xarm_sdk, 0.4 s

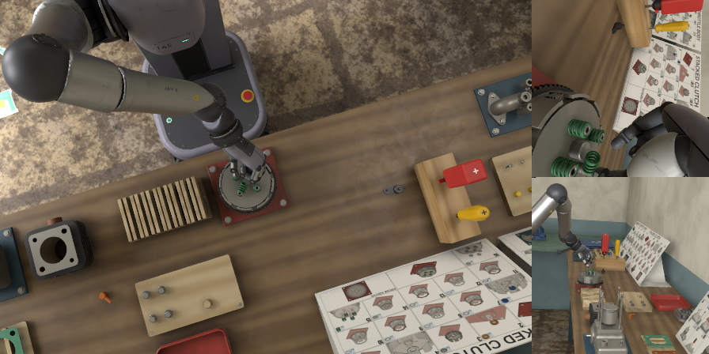R 428 55 133, 47 -35 -81, 59 81 0, 14, tips 13 20 104, 13 57 105, 5 37 62, -9 34 55. Base. Camera 548 61 1122, -11 3 -99, 31 95 0
arm.set_servo_cartesian([428.3, 55.3, 132.7, -179.9, 35.9, 143.7])
arm.set_gripper_position(150)
arm.move_thumb(12.7, 20.2, 104.2)
arm.move_index(12.6, 57.5, 105.3)
arm.move_middle(4.8, 36.5, 61.9)
arm.move_ring(-8.9, 34.2, 54.8)
base.move(0.0, 0.0, 0.0)

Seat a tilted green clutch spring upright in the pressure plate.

arm.set_servo_cartesian([432.9, 51.2, 121.0, -179.7, 35.8, 143.8])
arm.set_gripper_position(139)
arm.move_thumb(12.7, 21.6, 104.3)
arm.move_index(12.2, 57.1, 105.3)
arm.move_middle(5.1, 36.6, 62.7)
arm.move_ring(-8.9, 33.9, 54.2)
base.move(0.0, 0.2, 0.0)
